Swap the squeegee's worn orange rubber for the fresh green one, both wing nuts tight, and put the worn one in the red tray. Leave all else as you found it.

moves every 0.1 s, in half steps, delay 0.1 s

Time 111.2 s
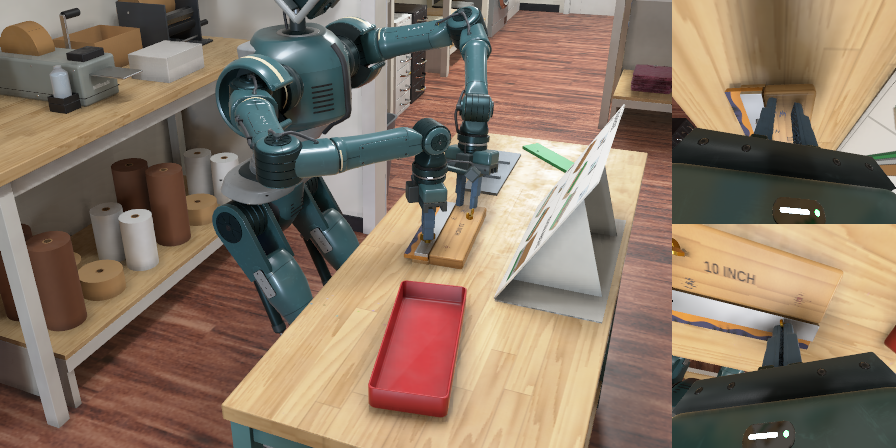C527 R541680583503600500538499407003e472626558 L569684618493598480579494439023e578601701

R500502500500396500500
R500502500500396500500e500494500
R500500500500396500500
R500500500500396500500
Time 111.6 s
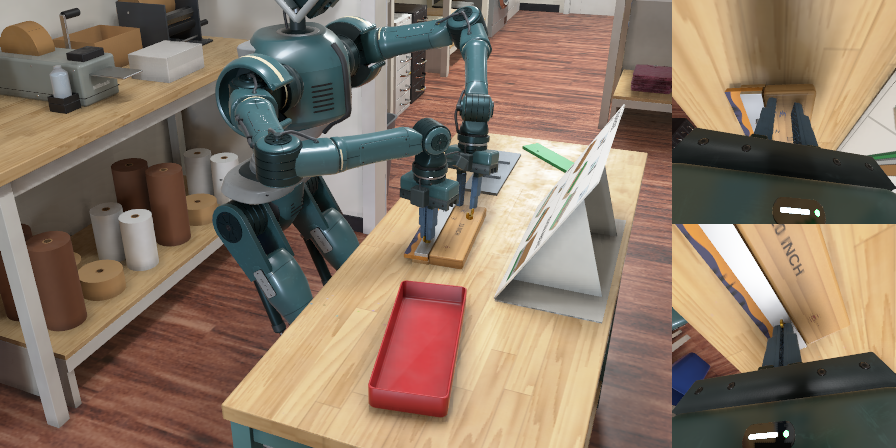C527 R541680582502600502588499452003e472625558 L569684618493598480579494439023e578601701

R500500500500394500500
R500500500500394500500
R500500500500396500500
R499500498500396500500
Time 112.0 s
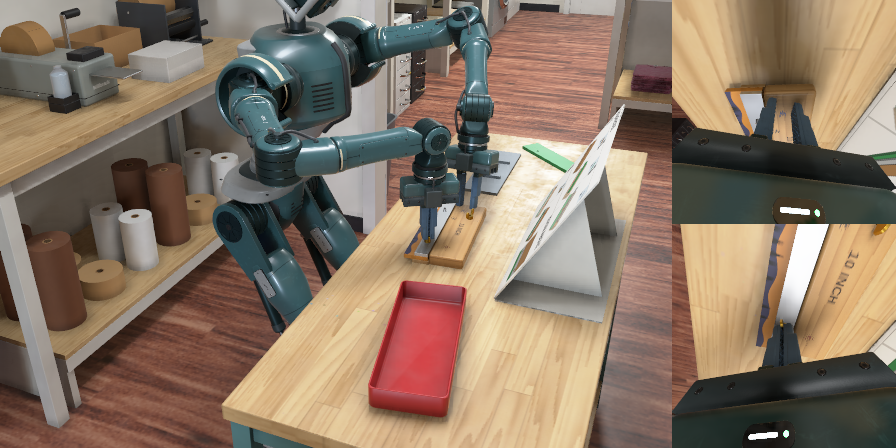C527 R542680581501600503596499529003e472625558 L569684618492598480579494439023e578601701

R501500497498396501500
R501500497498396501500e504492500
R501502497500396500500
R499502498500396500500
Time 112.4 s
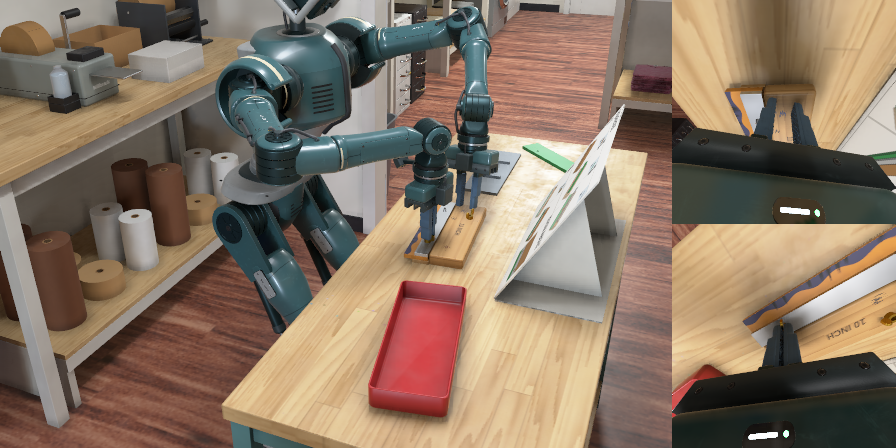C527 R544680581498600502539499592003e472625558 L569684618493598480579494439023e578602702

R499500498500418500500
R499502498498460501500
hold
hold
